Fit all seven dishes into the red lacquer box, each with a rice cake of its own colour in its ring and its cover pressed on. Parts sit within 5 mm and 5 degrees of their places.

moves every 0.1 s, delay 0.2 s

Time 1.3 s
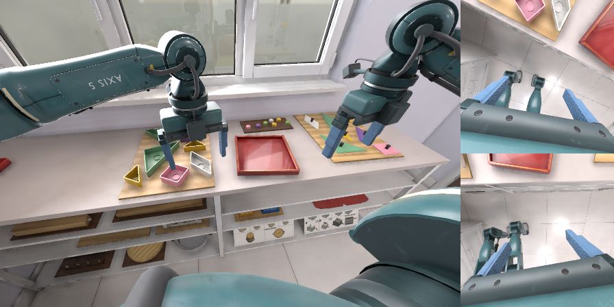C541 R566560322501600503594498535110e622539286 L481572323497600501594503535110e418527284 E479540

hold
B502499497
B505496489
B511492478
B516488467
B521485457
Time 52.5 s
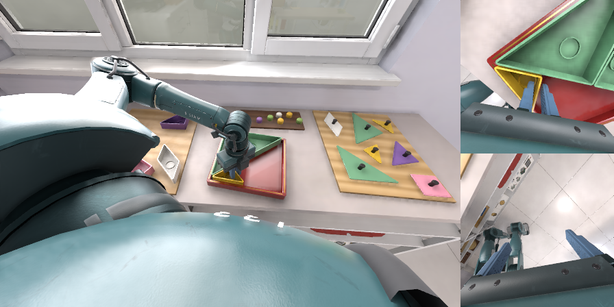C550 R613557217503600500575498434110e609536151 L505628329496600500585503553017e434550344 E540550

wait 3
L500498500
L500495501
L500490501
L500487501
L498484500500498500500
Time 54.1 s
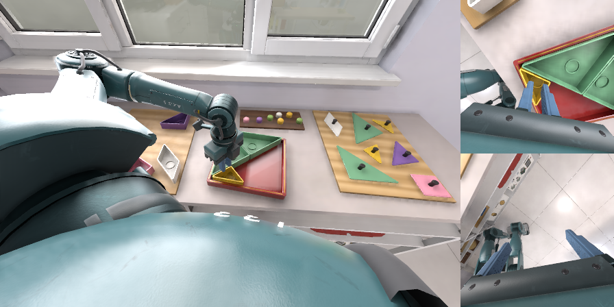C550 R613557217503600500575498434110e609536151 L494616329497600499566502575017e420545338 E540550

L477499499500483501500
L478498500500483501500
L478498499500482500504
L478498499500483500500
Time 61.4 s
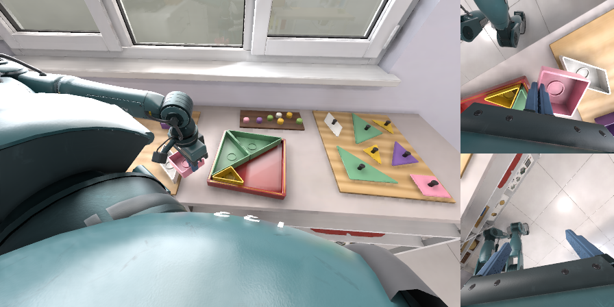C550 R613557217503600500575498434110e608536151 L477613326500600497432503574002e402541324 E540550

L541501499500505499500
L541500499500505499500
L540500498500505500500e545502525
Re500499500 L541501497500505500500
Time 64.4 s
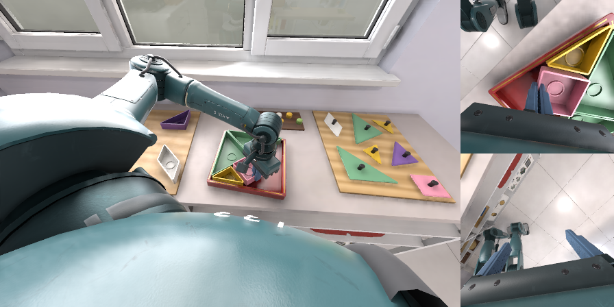C550 R613557217503600500575498434110e608536150 L522626326500600497447503585002e452551348 E540550

hold
hold
L500500500
hold
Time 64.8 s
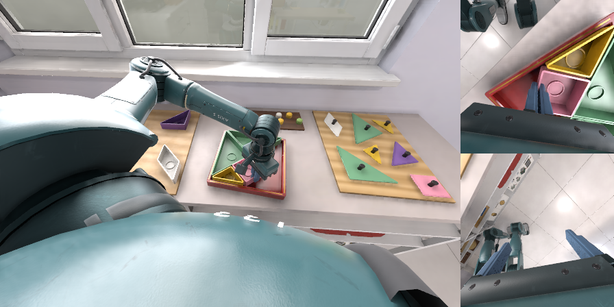C550 R613557217503600500575498434110e608536150 L522627326500600496447503585002e452551348 E540550

hold
L500500500
L500501499
L499502499
L499502499
L500502500
hold
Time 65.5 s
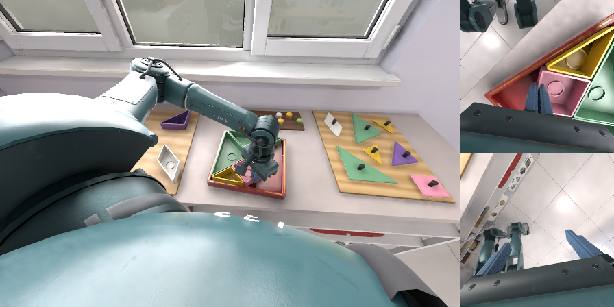C550 R613557217503600500575498434110e608536150 L522628325500600496447503585002e452551348 E540550

L500501500
hold
L500501500
hold
hold
L500501500500500500515
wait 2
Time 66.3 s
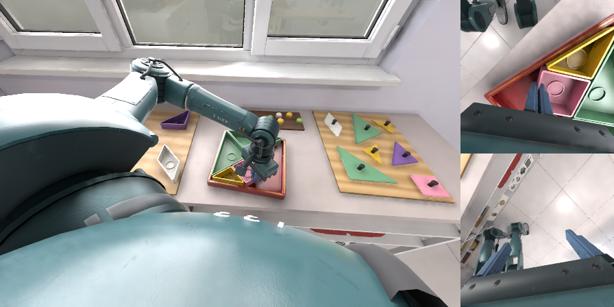C550 R613557217503600500575498434110e608536150 L522628325500600497447503585002e452552348 E540550

hold
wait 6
L500498500
L500495500
L499489500
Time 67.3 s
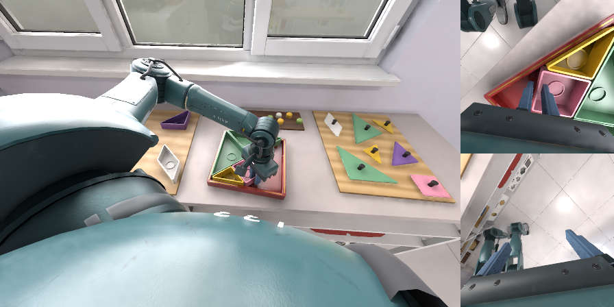C550 R613557217503600500575498434110e608536150 L522628325500600497447503585017e452552348 E540550

L498485500500499500500
L495483500500498500500
L489483501500497500500
L481485503500495500500
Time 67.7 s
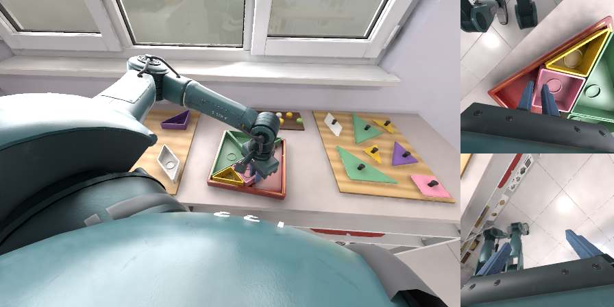C550 R613557217503600500575498434110e608536150 L521623325500600497446503584017e450549348 E540550

L472488504500493500500
L462492505500491500500
L456495506500489500500
L454498505499488501500
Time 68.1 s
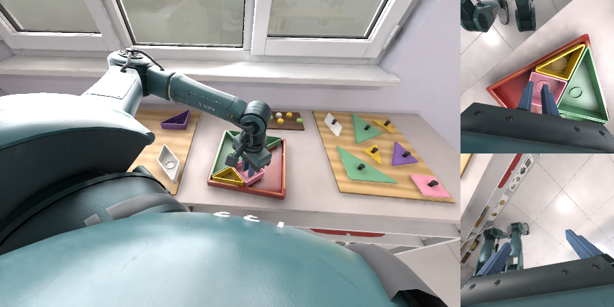C550 R613557217503600500575498434110e608536150 L511617327501600497439503579017e436546345 E540550

L454499505499488501500
L454498504500488500500
L453497504500488500500
L454498505500488501500
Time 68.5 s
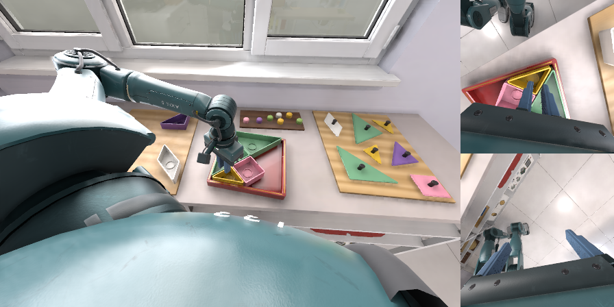C550 R613557217503600500575498434110e608536150 L491616329501600497426503567017e414543334 E540550

L456500506500488501504
L456500505500488501500e465493458
Re500501500 L455498504500488500500e468494454
L453497505500488500497e471493450
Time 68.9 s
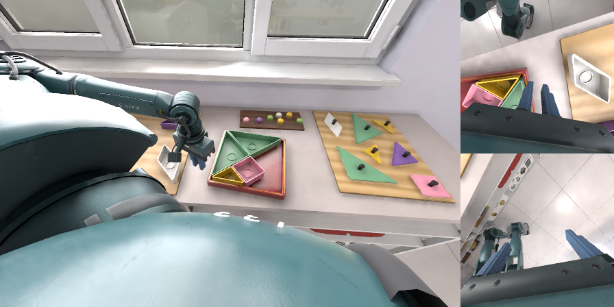C550 R613557217503600500575498434110e609536151 L470615332502600497415503552021e396539317 E540550

L452498506500488500500e477492452
Re499499499 L453498506500488501500e482493455
L454498507500487501500e486493458
L453498506500487500500e490494459
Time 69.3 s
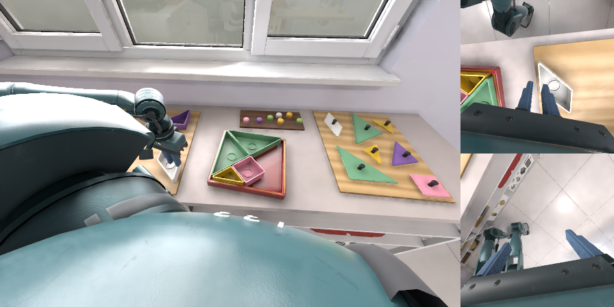C550 R613558217503600500575498434110e608535150 L450615334503600497406503535018e385537295 E540550

Re500499500 L453497505500488500500e493494463
L453498505500488501504e496495470
L453498506500488501500e498496475
L453498506500488500500e499498477
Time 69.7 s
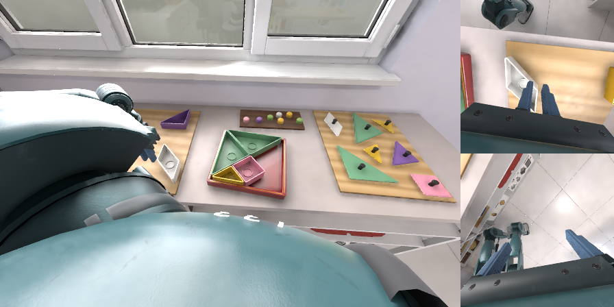C550 R613557217503600500575498434110e608535151 L429613336503600498402503517018e382534279 E540550

Re500500500 L454498505500488500500e500499481
L454499505500488501500e500499486
Re499498499 L455501505500489501500e500500490
L458504504500490500503e500502493
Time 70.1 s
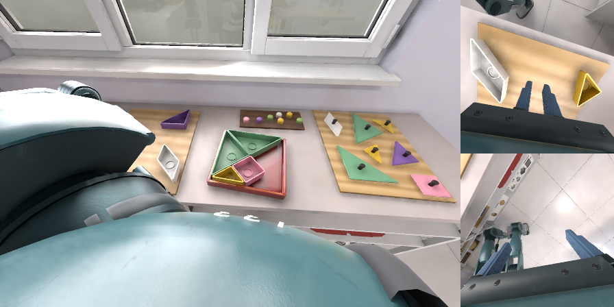C550 R613557217503600500575498434110e608536151 L410612339503600498400503500022e382533272 E540550

L463507503500492500500e500503497
Re500500500 L468509504500494501496
L473511503
L481512502500499500500
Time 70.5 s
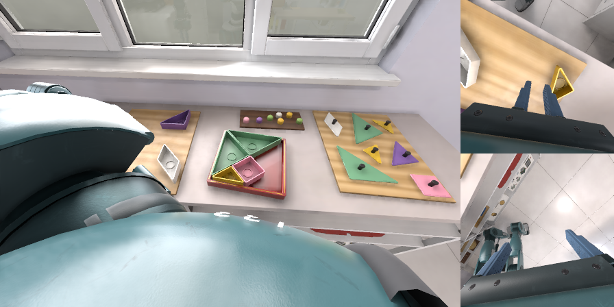C550 R613557217503600500575498434110e609536151 L390614341503600498401503484025e382534269 E540550

L487511502
L492507501
L495504500
hold
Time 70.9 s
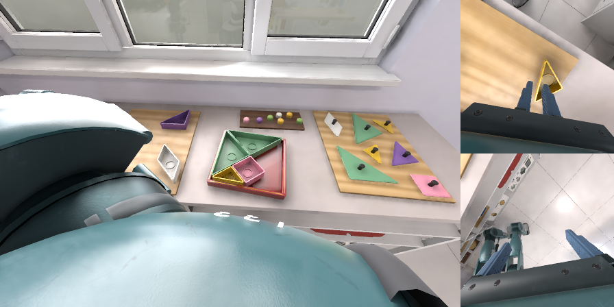C550 R613557217503600500575498434110e608536151 L382619341504600498402503482020e382536271 E540550

L500501501
hold
hold
hold
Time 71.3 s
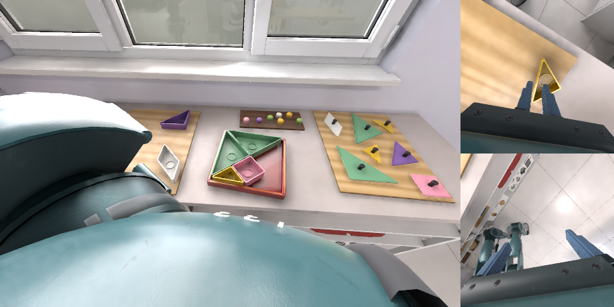C550 R613557217503600500575498434110e608536151 L382620342503600498402503482020e382536271 E540550

L500501499
L500503499500500500503
L500506500
L500509501500499500497
L500511500e500507501
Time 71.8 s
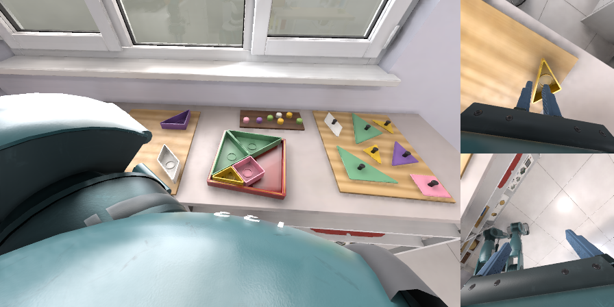C550 R613557217503600500575498434110e608536151 L382621342503600498402503482023e382536271 E540550

Re500499500 L501511500
L501511500
L500510501
L500508500
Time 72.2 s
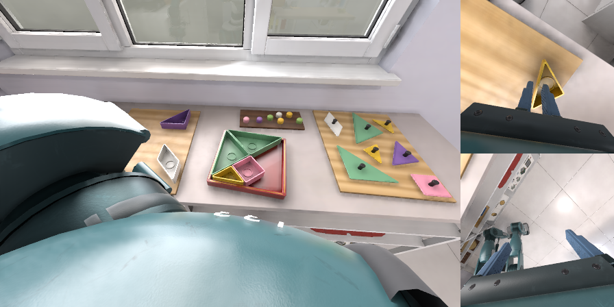C550 R613557217503600500575498434110e608536151 L382626342503600498402503482018e381538273 E540550

L500504499
L500502498
L500501499
hold
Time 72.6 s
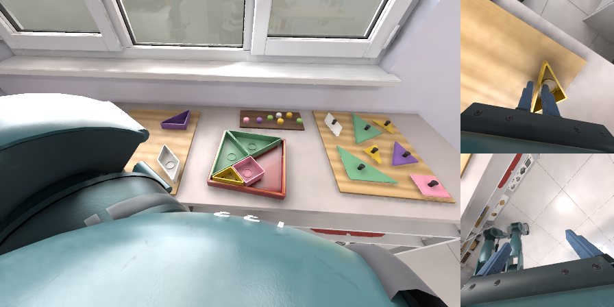C550 R613557217503600500575498434110e608535150 L382629341503600498402503482018e382539273 E540550

hold
L500500500500500500482
hold
hold
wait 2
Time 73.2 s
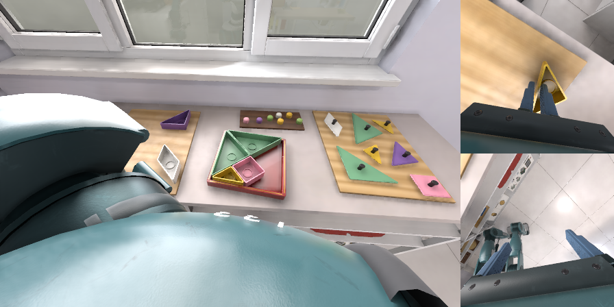C550 R613557217503600500575498434110e608535150 L382629341503600498402503482009e382539273 E540550

hold
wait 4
L500498500
L501495500e500501496
L501490501
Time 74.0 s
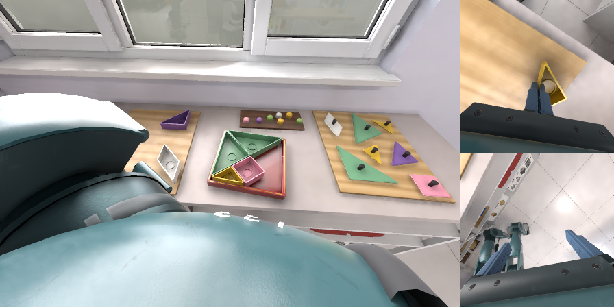C550 R613557217503600500575498434110e608535150 L382629341503600498402503482002e382539273 E540550

L501486501
L501481500
L501478500
L506480500500501500500
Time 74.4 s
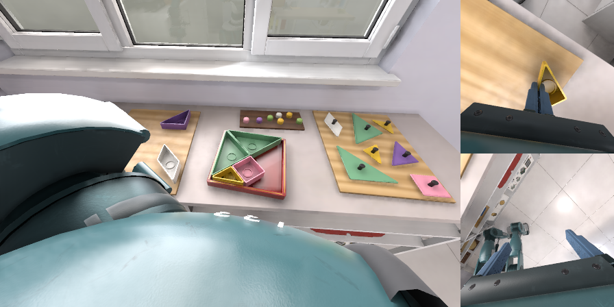C550 R613557217503600500575498434110e608536151 L382622341503600499402503482002e382537271 E540550

L514483500500502500500e500496494
Re500499500 L521488500500502500500e500498498
L528492501500502500500e500497501
L536496501500503500500e500498505
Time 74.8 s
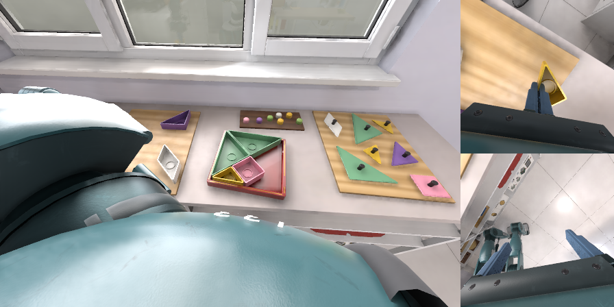C550 R613558217503600500575498434110e608535150 L386616342503600499401503483002e382535269 E540550

L540499501500503500500e500499509
L540501501500503500500e500500512
L541501501500503500500e500501514
L541501501500503499500
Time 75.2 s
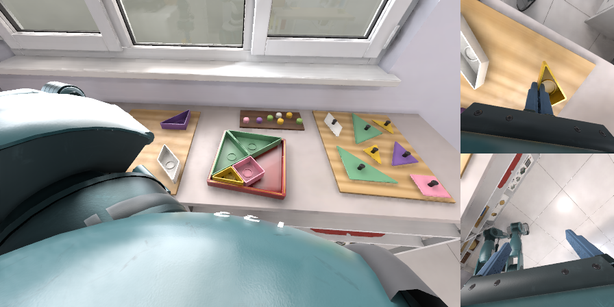C550 R613557217503600500575498434110e608536151 L402614342503600499401503487002e382534272 E540550

L541500502500504499500
L542499501500504500500
L543499500499503500500
L542499500499503500500e505507529
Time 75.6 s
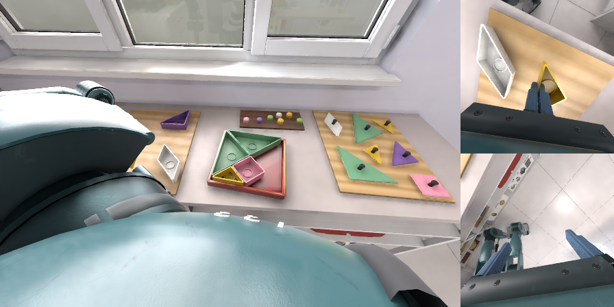C550 R613557217503600500575498434110e608536151 L420614343503600499400503493002e382534279 E540550

Re500500500 L541499501500503500500e506508529
L541499501500503499500e509506531
Re500502501 L541500501500504499500
L541501502500504500500
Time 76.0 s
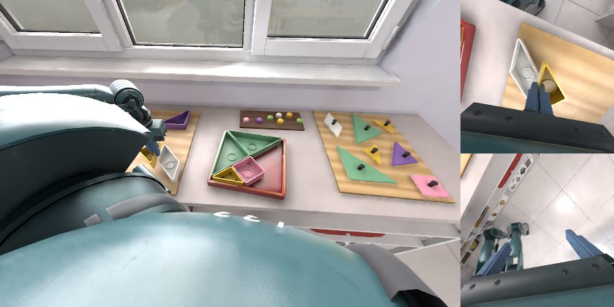C550 R613557217503600500575498434110e609536151 L441613343503600498400503498002e386536296 E540550

L542501503500503500500
L542500502500503500500
L541499501500503500500
L541500501500503499500
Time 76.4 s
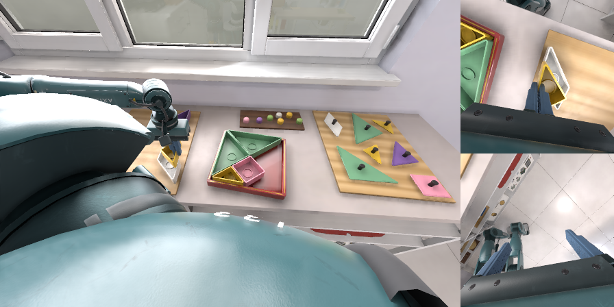C550 R613557217503600500575498434110e608536150 L460614344502600498400502503002e393539313 E540550

L541500502500504499500
L543500502500504500500
L543500502500503500500
L542499501500503500500
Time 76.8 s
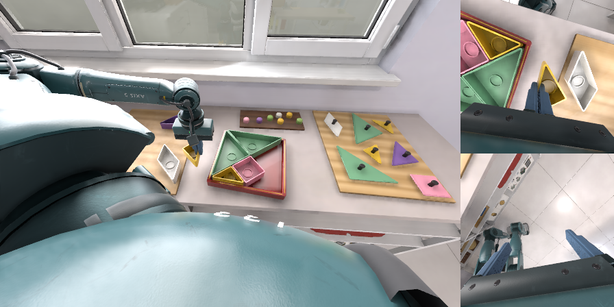C550 R613557217503600500575498434110e608536151 L475614344503600498400503508002e402540324 E540550

L540498500501503500500e536501526
Re500499500 L541499499501503499500
L542501500500503499500
L541501500500504500500
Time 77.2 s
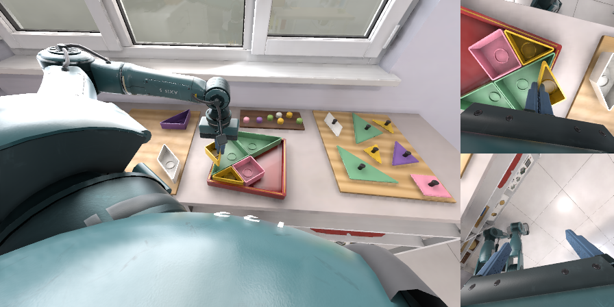C550 R613557217503600500575498434110e609536151 L496613344503600498401503513002e423542340 E540550

L541499502500504500500
L541498502500503500500
L539500502500503499500
L537501501500503499500
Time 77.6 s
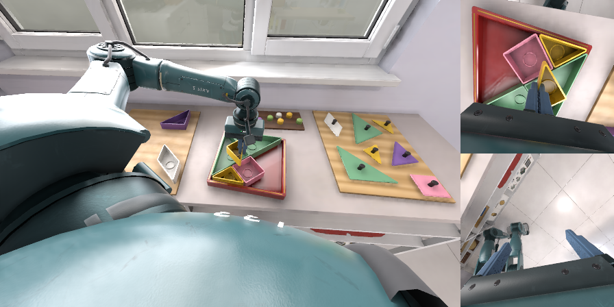C550 R613557217503600500575498434110e608536150 L515614345502600497402502518002e441543347 E540550

L532503500
L526506500500501500500
L520507501501501500500
L514507501
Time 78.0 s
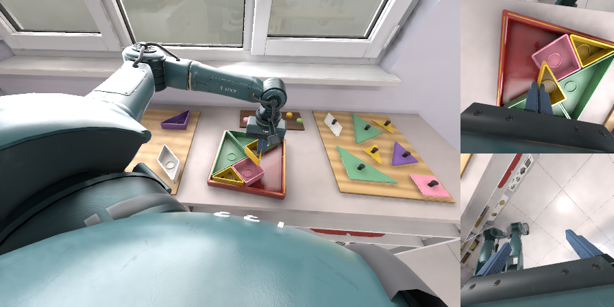C550 R613557217503600500575498434110e608536150 L529615345502600497402503521002e455545349 E540550

L509506501
L505505501
L503503500
hold
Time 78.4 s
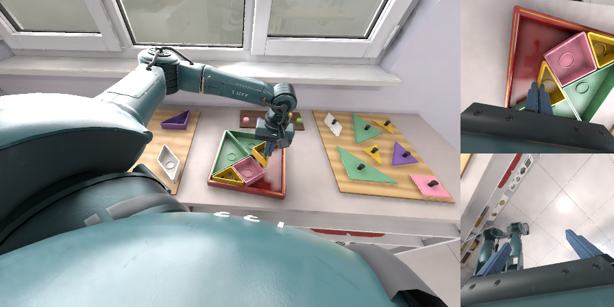C550 R613557217503600500575498434110e608536150 L534618346502600498402503522002e460547349 E540550

hold
L500500501
hold
hold
hold
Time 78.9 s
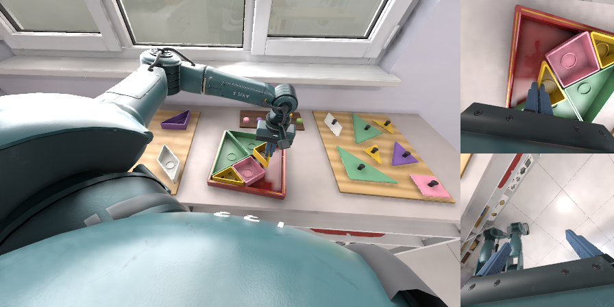C550 R613557217503600500575498434110e608536150 L534618346502600498402503522002e460547349 E540550

hold
L499501500
L499504500
L499507500
L499510500
L500511500
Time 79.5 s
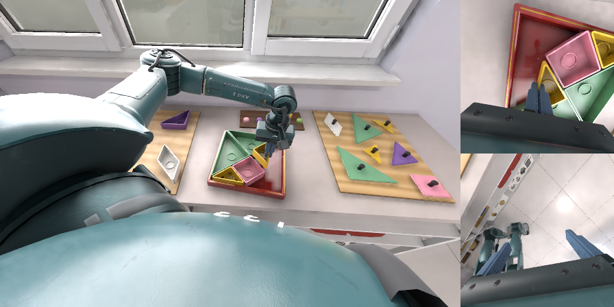C550 R613557217503600500575498434110e608536150 L534620346502600498402503522002e460548349 E540550

L500510500
L500510500
L499509500
L499507500
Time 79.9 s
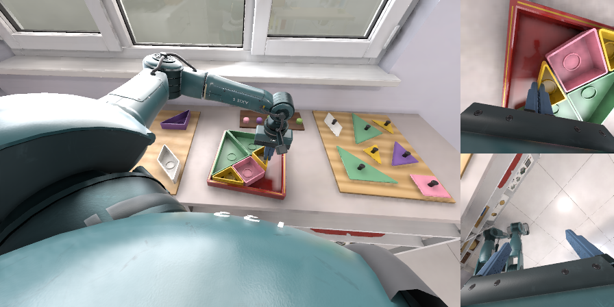C550 R613557217503600500575498434110e608536150 L533625346502600498402503522002e461550348 E540550

L499505501
L499503501
hold
hold
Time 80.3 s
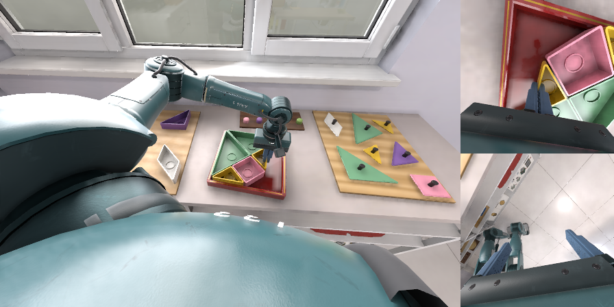C550 R613557217503600500575498434110e608536150 L533627346502600498402503522002e460551348 E540550

L500500500
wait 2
L500500500500501500500
L500501500
L500502499
L500502499
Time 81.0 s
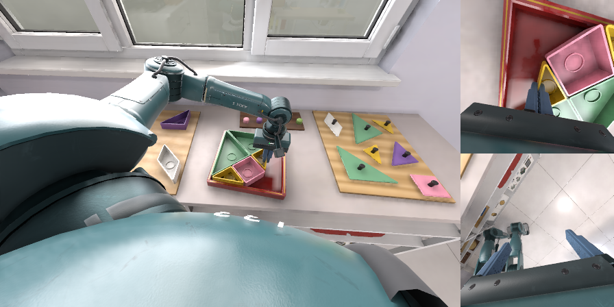C550 R613557217503600500575498434110e608536150 L533627346502600498403503523002e460551348 E540550

hold
L500501500
hold
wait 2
L500501500500500500515
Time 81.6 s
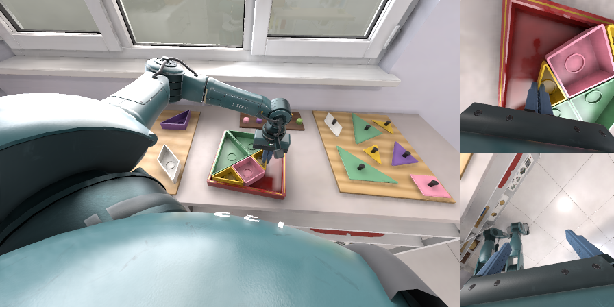C550 R613557217503600500575498434110e608536150 L533628346502600498403503523002e461551348 E540550

hold
hold
hold
hold
hold
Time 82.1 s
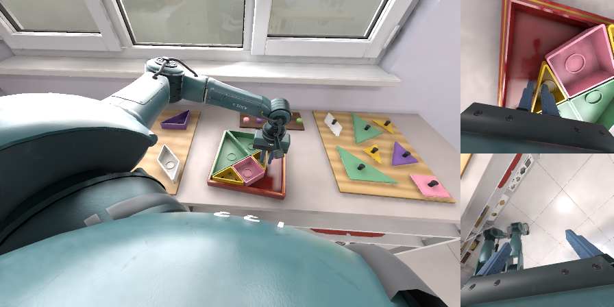C550 R613557217503600500575498434110e608535150 L533628346502600498403503523017e461552348 E540550

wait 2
L499497500
L499494500
L500490501
L500486502
L497483501
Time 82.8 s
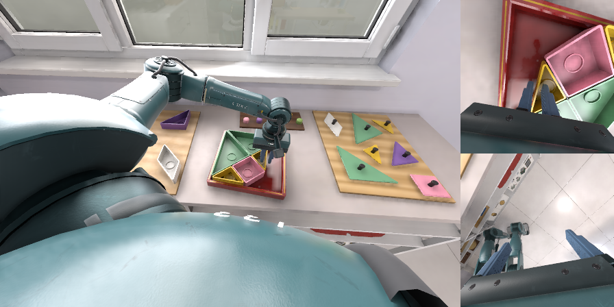C550 R613557217503600500575498434110e608536150 L533627346502600498403503523017e460551348 E540550

L492482499
L483485497500499500500
L475488497500498500500
L467492496500498500500
